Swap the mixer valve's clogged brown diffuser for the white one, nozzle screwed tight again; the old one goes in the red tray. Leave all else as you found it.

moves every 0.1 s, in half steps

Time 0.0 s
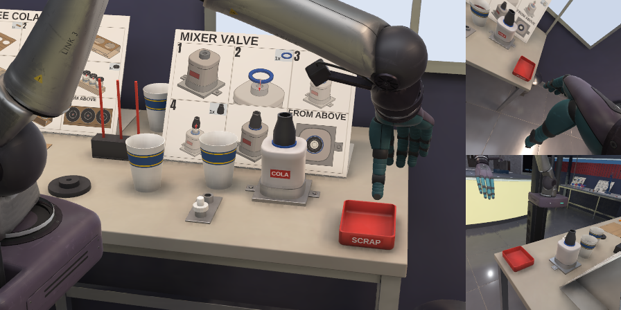C524 R558625496500600500536500593096t515488623i521606624m504606625r487607622l472604602e471539478

R497498500
hold
Ri501500500r500489501l500498501
Ri502500500m501500500r500458494l502476507
Rm502500500r502437467l506446496
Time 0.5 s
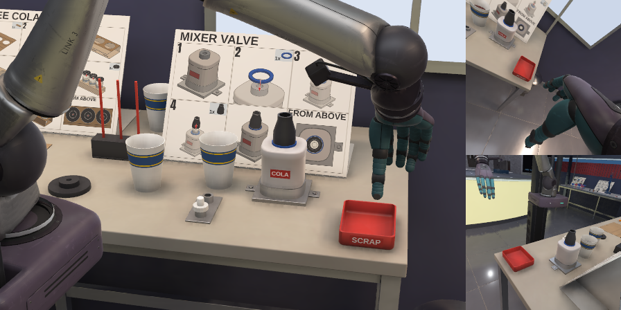C524 R558625496500600500536500593096t515488623i523605624m505606625r487575619l473587608e471539478

Rm502500500r503451448l507440468
Ri501500500l505464455
Rl501490466
Rl500501485
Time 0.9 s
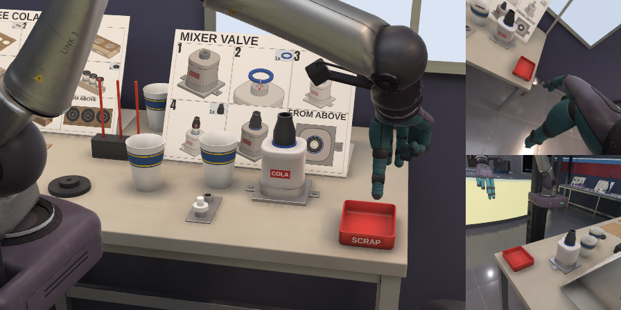C524 R558625496500600500536500593096t515488623i524605624m506606625r490539571l479538564e471539478

Rr500500498
Rr500501496l500501497 B505498500
Rr500501496 B517494500
Rr500500498 B531489500
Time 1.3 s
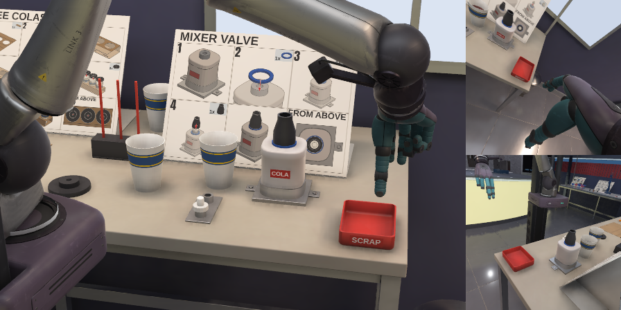C524 R560625499500600500536500593096t515488623i524605624m506606625r490540567l478539560e473539480

Rr500500499 B539486500
B536487500
B524491500
hold
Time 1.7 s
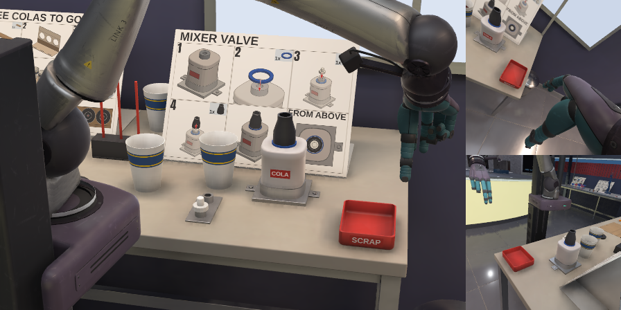C524 R571626511499600500536501593096t515488623i524605624m506606625r490540566l478539559e483539492

hold
hold
hold
hold
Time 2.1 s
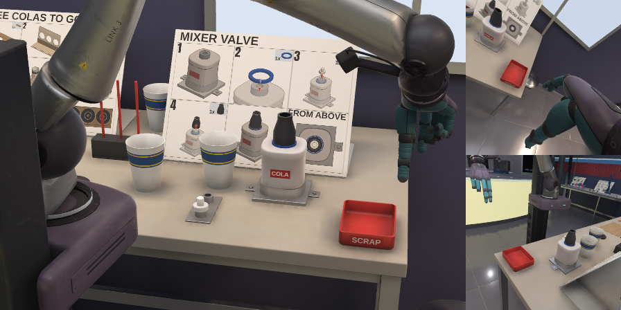C524 R570625510500600500536500593096t515488623i524605624m506606625r490540566l478539559e483539491

hold
hold
hold
R489498519500516500500t500510501i500486501m500489500
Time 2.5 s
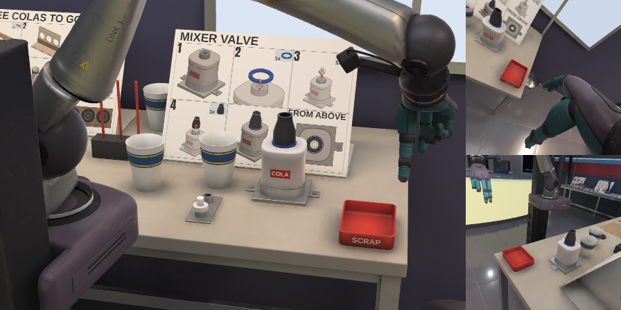C524 R570625510500600500536500593096t515488623i524604625m506606625r490540566l478539559e483539492

R479498543500534500500t500512501i500485501m500488500
R464498572500556500500t500513501m500488500
R455498591500572500500t500505500m500495500
R451498598498580499500m500499500
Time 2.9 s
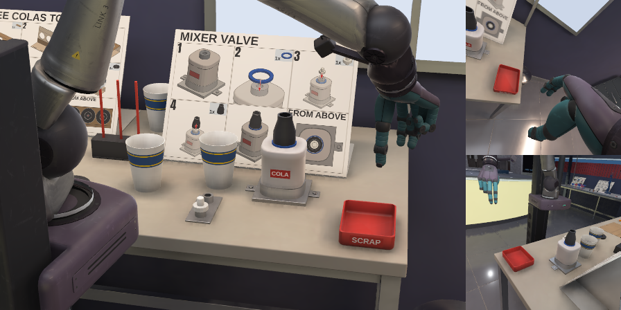C524 R564625522499600500564501577075t515502624i524590625m506592625r490540566l478539559e474534497

R451498601498582499500t500508500i500496500m500497500r500500499l501500499
R455498594498576499500t500502500i500499500m500499500r500501500l501500500
R462498583501566498500t500508500i500496500m500495499r500500499l500500499
R466498572501558498500t500497500i500502500m500499500r500500501l500500501
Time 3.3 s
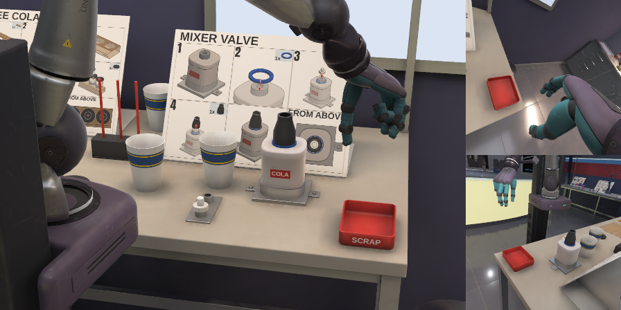C524 R557625537499600500590501544065t515508625i524587625m506589625r490540566l479539559e460529507

R469498566501554498500t500497500
R469498566501554498500
R469498569500554500500m500501500e461506569
R469498569500556500500e462510573
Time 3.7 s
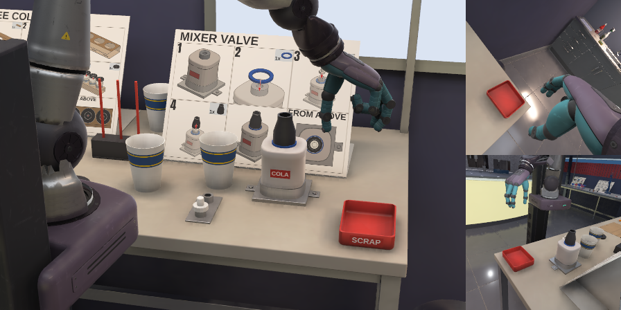C524 R552625548499600500599501514071t515504625i524590625m506590625r490540567l479539560e453529518

R468498573500560500500
R462498586498572499500
R453498602498584499500
R447498615498594499500
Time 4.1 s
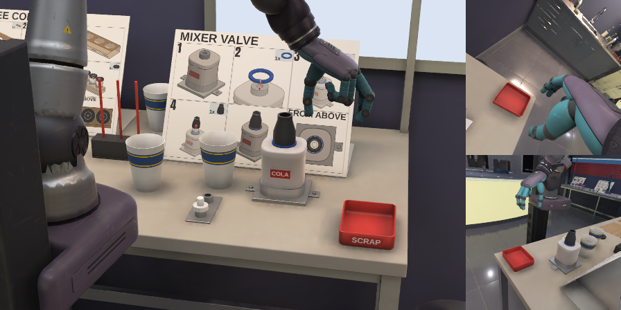C524 R546625562499600500596501473072t515504625i524590625m506590625r490540567l479539560e446533534

R444496621500598497500
R443498623498600499500
R443500623500600500500
R440504623500600503500
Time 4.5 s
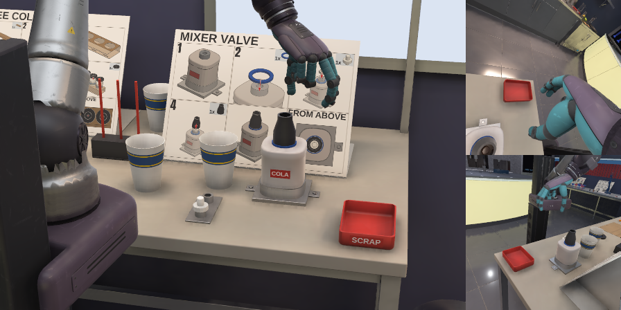C524 R537624583501600500566499425072t515504625i524590625m506590625r490540567l479539560e442546556

R443506620500596503500
R448506608502586504500
R456508589502572504500
R470514559502550504500
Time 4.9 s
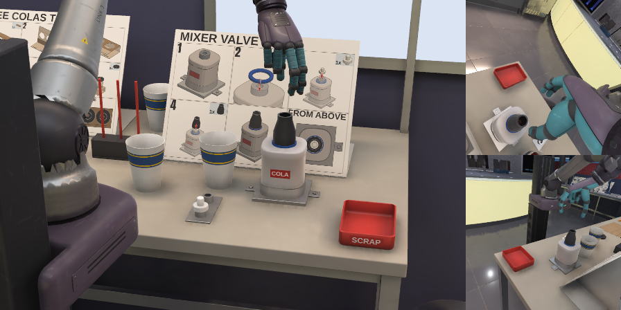C524 R529625600502600499524499403072t515504625i524590625m506590625r490540567l479539560e449563570

R484520531502530504500
R492518512
hold
hold
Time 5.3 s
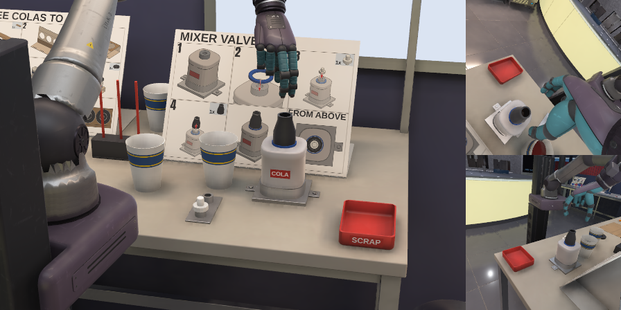C524 R527627603500600499515499401072t515504625i524590625m506590625r490540567l479539560e453568573

hold
hold
hold
hold
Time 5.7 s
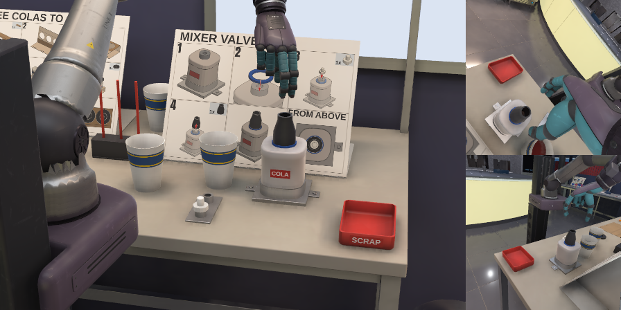C524 R527627603500600500515500401072t515504625i524590625m506590625r490540567l479539560e453568573

R501500496
hold
hold
hold
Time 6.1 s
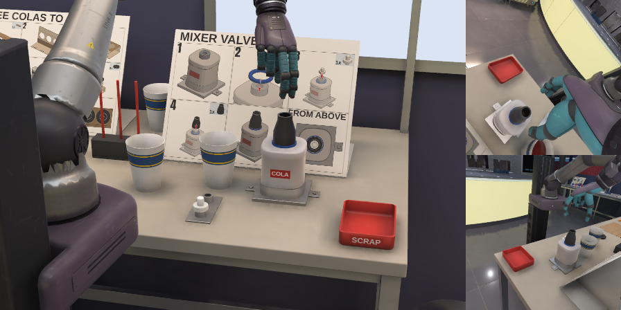C524 R527628603500600500515500401072t515504625i524590625m506590625r490540567l479539560e453568573

R503512497500504500500t500504500i500495500m500495500
R504528498500506500500
R508552499500510500500t500504500i500495500m500495500
R507568501500512500500t500504500i500495500m500495500
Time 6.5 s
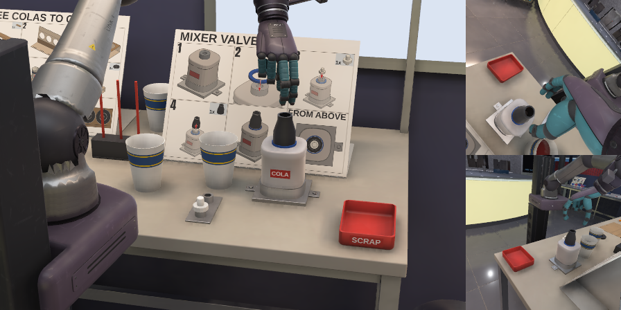C524 R528633603500600500511500401062t515508625i524584625m506585625r490540567l479539560e455570573

R506584500500514500500t500504500i500495500m500495500
R501590498500516500500t500504500i500495500m500495500
R501584496500514500500t500504500i500495500m500495500
R500572497502512501500t500504500i500495500m500495500
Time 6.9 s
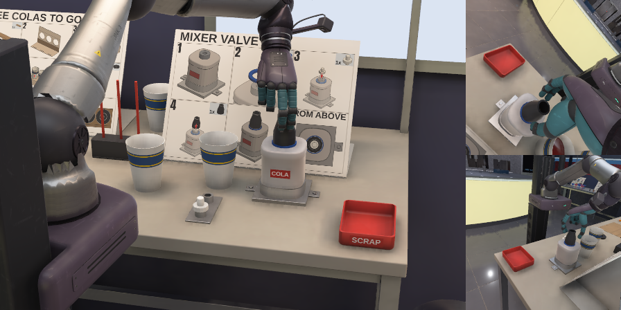C524 R528647603500600499503499400050t515513625i524578625m506578625r490540567l479539560e458577576

R500550497502510501500t500504500i500495500m500495500
R500534497t500504500i500495500m500495500
R500518497500504500500t500504500i500495500m500495500
Rt500504500i500501500m500495500
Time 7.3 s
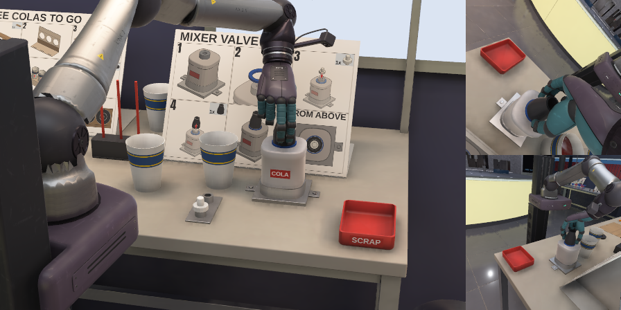C524 R528653603499600500499500400041t515517625i524573626m506572625r490540567l479539560e459580577

Rt500501500i500501500m500498500
Rt500509499i499494499m500496499r500500498l500500499
Rt501517497i499490498m500492497r500500497l500500497
Rt501515497r500500497l501500497
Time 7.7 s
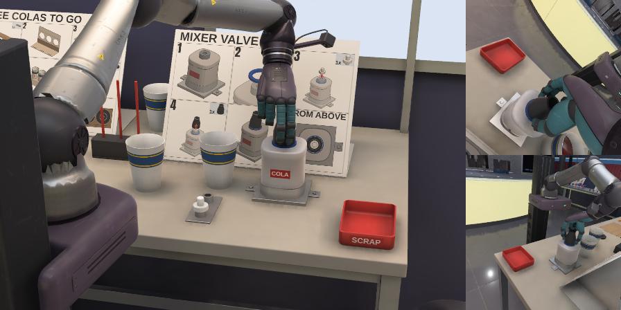C524 R528654603499600500499500400038t515519624i524573625m506571625r490540564l479539558e459581578

Rt501517496i499491498m500492497r500500497
Rr500500497l501501498
Rr500500497l500500498
Rr500500497l500500498
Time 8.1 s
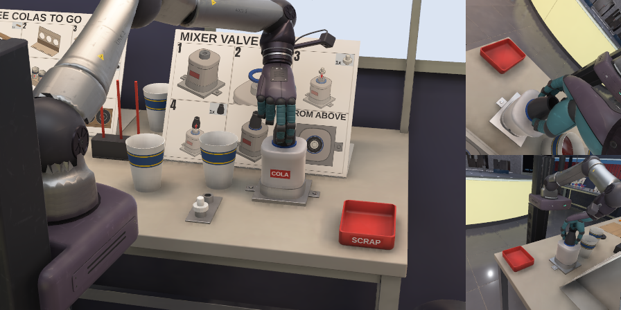C524 R528654603499600500499500400038t515519624i524573625m506571625r490540561l479540555e459581578

Rr500500497l500500498
hold
R501498498501494498500r500501498l500501498
R501498498501484498500
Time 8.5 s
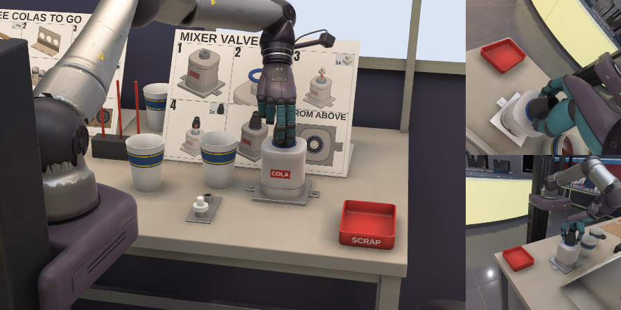C524 R528654603500600500500500400038t515519624i523573625m506571625r491540558l479540553e459580578

R501498498500464500500
R500498500500442500500t501519496i499489498m500491497r499501499l500501499
R500498500500416500500t502522495i499488498m500489497
R498498499501390498500t503524494i499487497m500488496r499501499l500501499
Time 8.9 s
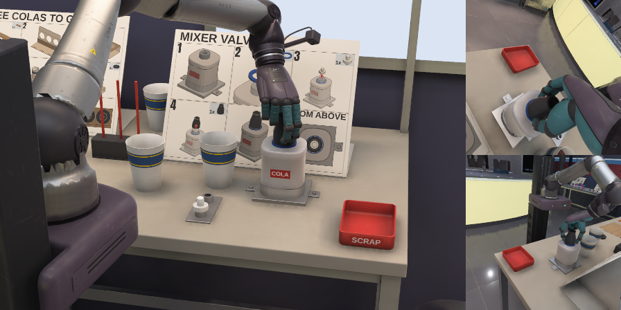C524 R529654603499600500534500406038t515520624i524573625m506571625r490541557l478542552e452576577

R498498499501370498500r500501499
R498498499500360500500
R500498500500356500500r500501499
R500498500500356500500
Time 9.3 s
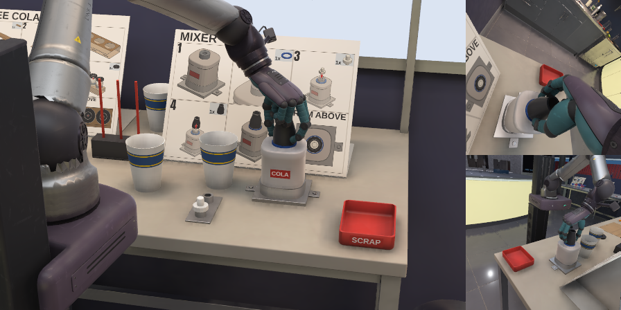C524 R529653603499600500591501458037t515519624i524572625m506571625r490542556l478542551e440560569

R497498500501360498500
R496500499501368498500
R496500499501378498500
R496498499501396498500
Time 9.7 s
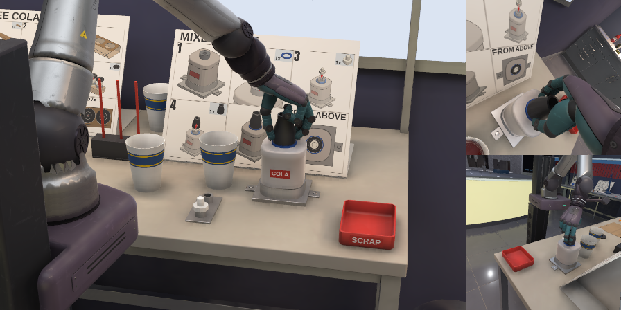C524 R529653603500600499595501532037t515520624i524573625m506571625r490543556l478542551e447546554

R496498499503412500500e610458399
R496500499502424501500
R497500497502430501500
R497500497502430501500e623500390
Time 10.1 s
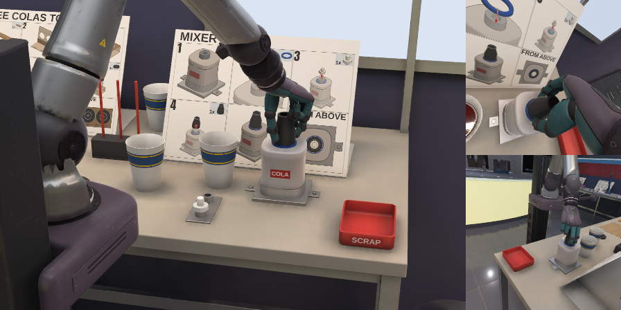C524 R529653603501600499572500570037t515520624i524573625m506571625r490543556l478542551e466540538

R497500497502430501500
R496500499502428501500e620530390
R496500499500426503500
R494500498500410503500e629570389
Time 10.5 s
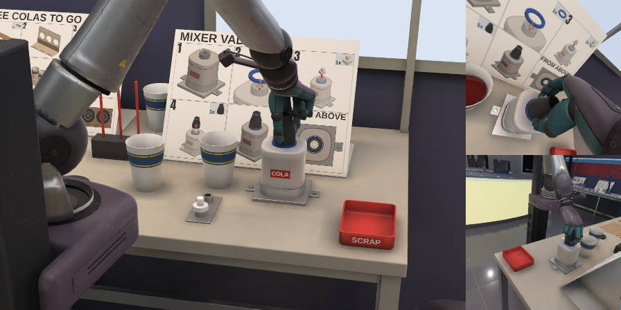C524 R529653603501600499537501593037t515520624i524573625m506571625r490543556l478542551e485543521

R494498498500392503500
R497498497502374504500
R497498497502364504500
R498498496502358504500
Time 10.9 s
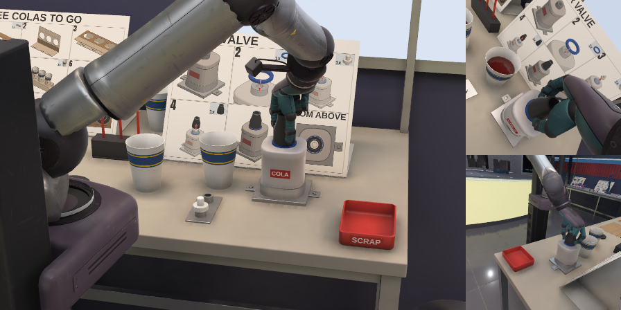C524 R529653604501600499467501594037t515520624i524572625m506571625r490543556l478542551e506561506

R498498496500358503500
R498498496500358503500
R497498495499358502500
R497498495499374502500
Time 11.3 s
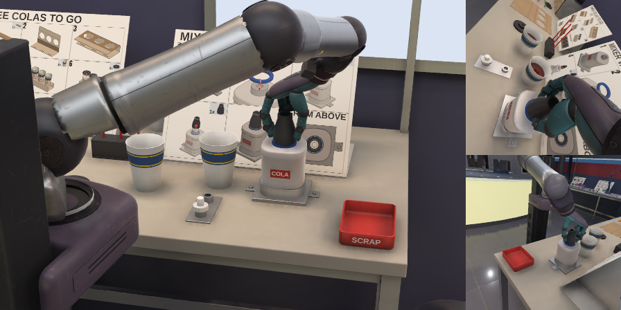C524 R529653604501600501408500540037t515520624i524573625m506571625r490543556l478542551e516580517

R498498496499396502500
R498498496499434502500t502521495i499488498m500490497
R498498496497466500500t502516497i499491498m500492498
hold
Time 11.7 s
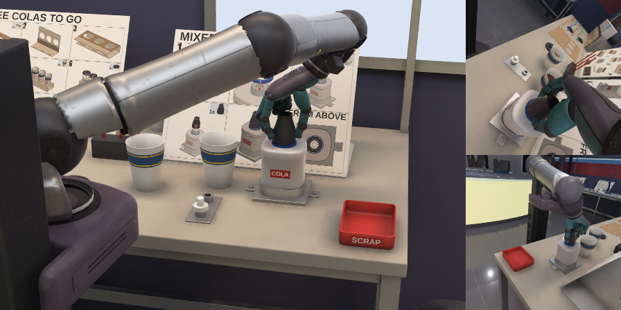C524 R528653604500600501400500503038t515519624i524573625m506571625r490543556l478542551e514587530

Rt502517496i499490498
Rt502521495i499489498m500490497
R500498494500500500500t503523494i499487497m500489496
Rt503524494m500488496
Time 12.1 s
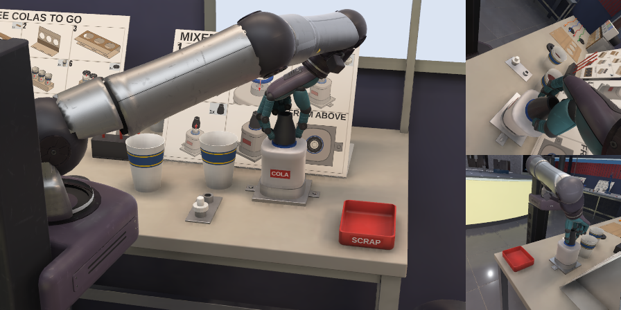C524 R528653604500600500400500502037t514520624i524573625m506571625r490543556l478542551e514587531

Ri498487497
Rt502515497i499492498m500493498
R500496497500502500500t501502500i500499500m500499500
R500496497500512500500t500498500i500502500m500502500
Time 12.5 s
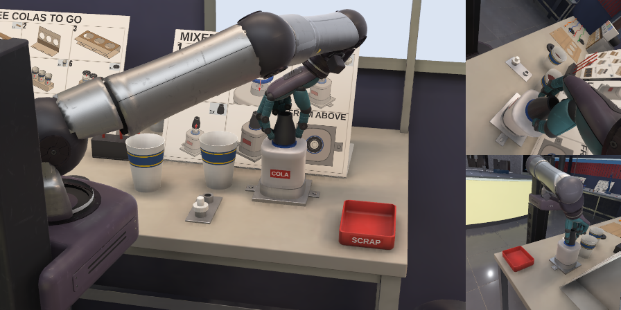C524 R529653604500600500400500502040t514519624i524574625m506573625r490543556l478542551e514587531

R500496497500534500500t501496500i500504500m500503500
R500498497500564500500t501494500i500506500m500507500r500499501l500499501
R500498497500594500500m500507500r500497503l500500503
R498498499500616500500t500498500r500498506l500499504
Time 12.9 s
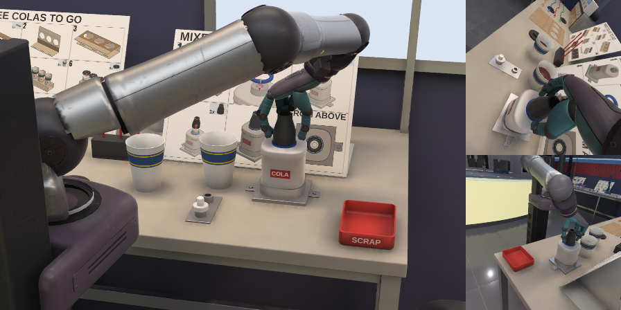C524 R529653603500600500408500539052t515513624i524580625m506580625r490540558l478542553e515583523

R497496500500630500500m500501500l501497504
R496496499503634500500r500500503l501498504
R496498499503636500500r500500502l501499504
R497498497503636500500r500500502
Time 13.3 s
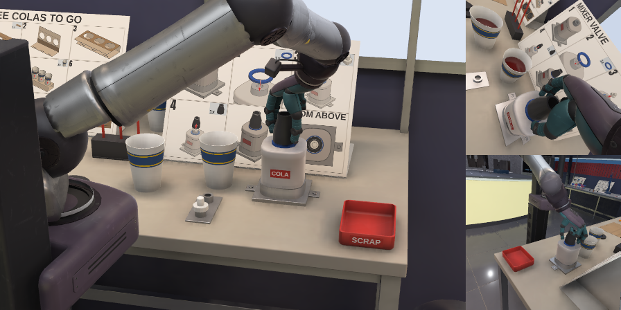C524 R529653603500600499460501592052t515513624i524580625m506580625r490540563l479539558e511568507

R497500497503636500500r500500502
R497498497501630498500r500500502l500500501
R497498497501614498500r500500502
R498494499503598497500
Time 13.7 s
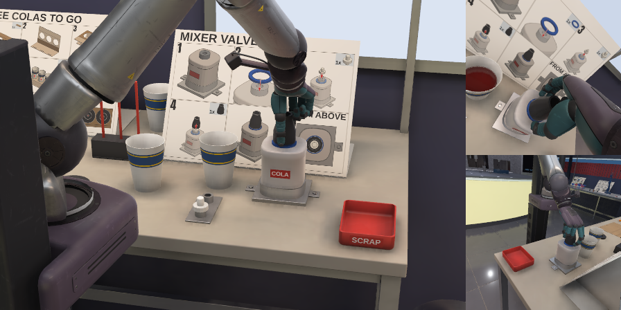C524 R528654603499600498529502596052t515513624i524580625m506580625r490540566l479539560e494548514

R500494497503588497500e374440605
R501492498503580497500
R501492498501576498500e371476611
R500492500501574498500e370492612
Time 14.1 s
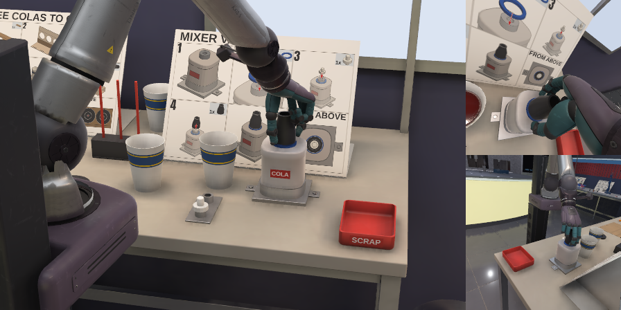C524 R529654603499600499569501573052t515513624i524580625m506580625r490540566l479539560e473540531

R500492500501578498500e370506612
R500494500500586497500e373522609
R500494500500592497500
R500494500498604496500
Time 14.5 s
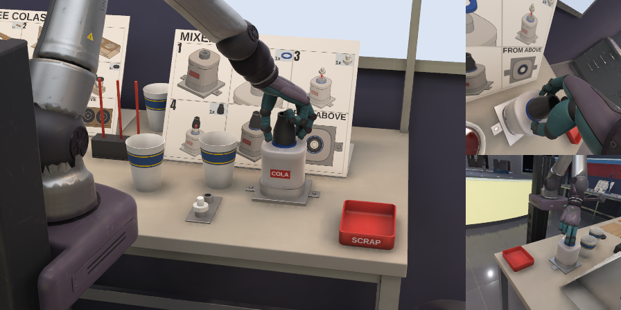C524 R529653603498600500595502532052t515513624i524580625m506580625r490540566l479539560e454542548

R500492500498618496500
R499494502500628497500e429582600
R499496502500632497500
R499498502500634497500
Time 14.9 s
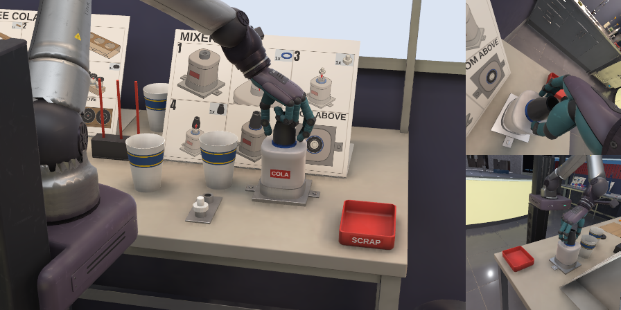C524 R529653603499600500592501462052t515513624i524580625m506580625r490540566l479539560e440554564

R498500499498636499500
R497500500498636499500
R498500499499634502500
R498500499499622502500
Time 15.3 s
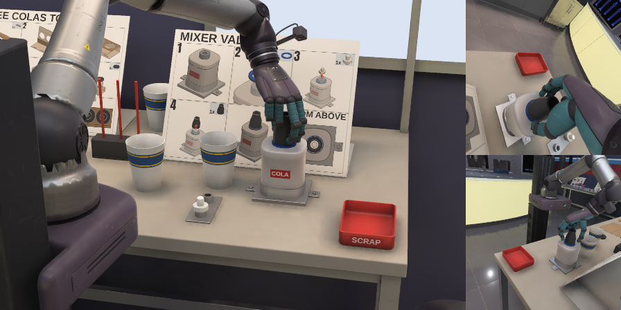C524 R529653604501600500539500408052t515513624i524580625m506580625r490540566l479539560e447570575

R500500497500604503500
R498500496499574502500
hold
hold
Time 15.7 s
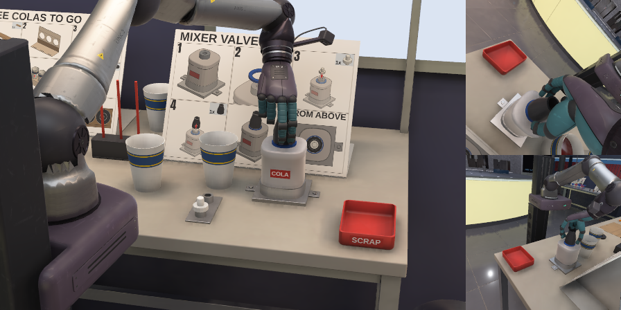C524 R529653603500600499500499400052t515513624i524580625m506580625r490540566l479539560e459580577

R498500499502504501500
R498500499502502501500
hold
R500498497t500507500i500493500m500493500
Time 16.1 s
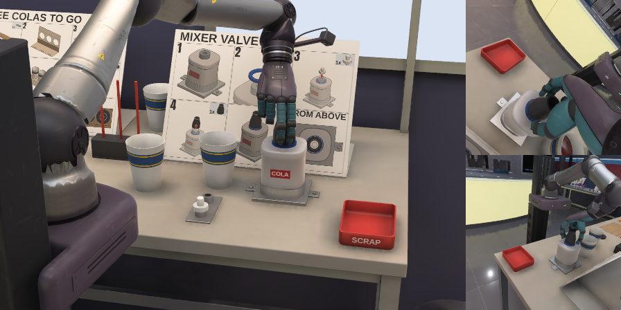C524 R528653604500600500499500400051t515513624i524580625m506580625r490540566l479539560e460580577

Rt500512500i500488500m500488500
Rt500512500i500489500m500489500
R500498497500498500500t501504499i499499499m500500499
R500500500500490500500t501512498i499496499m500498498r500500498l500500498
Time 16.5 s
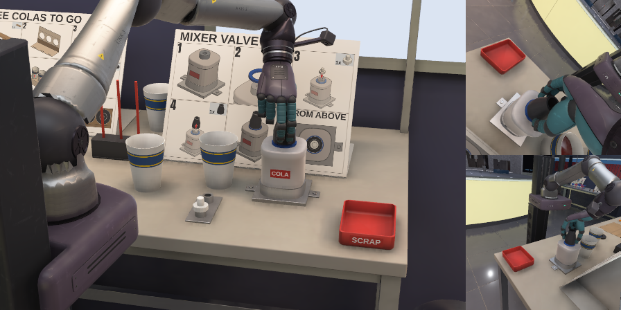C524 R528653603500600500499500400040t515519624i524574625m506573625r490540566l479539560e460580577

R500500500500472500500t502520495i498492498m500494497r500500497l501500497
R500498497500448500500i499490498m500492497r500500497
R500498497501416498500t502521495i499487497m500490497r500500497l501501497
R500496497501390498500r500500497
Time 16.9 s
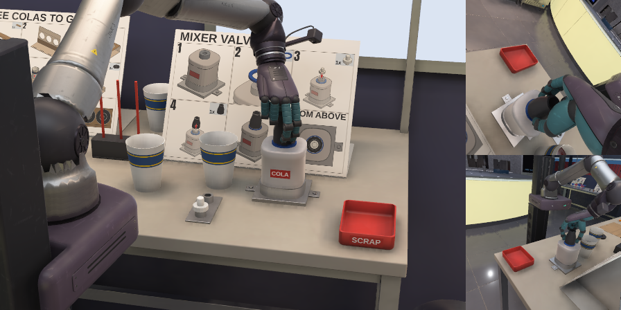C524 R529653604499600500532500405038t515521624i524574625m506573625r490540562l479540556e453575577

R500496497500374500500r500500497l500500498
R500496497498368499500r500500497l500500498
R501496498498366499500
R501496498500364497500i498489498m500491498r500501498l500501498
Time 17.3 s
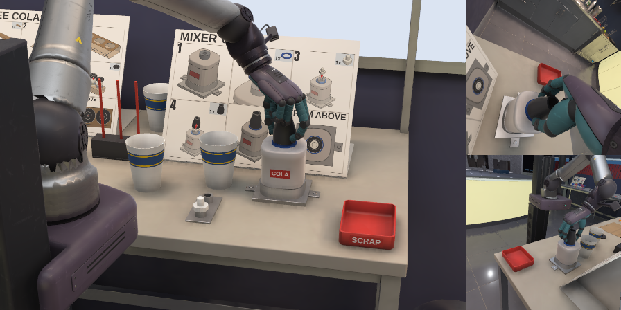C524 R529653603499600499588501453038t515520624i524573625m506572625r490540559l479540553e440561570

R501498498501366498500
R498498499501368498500
R498498499501378498500t501522495r500501499l500501499
R498498499503388500500
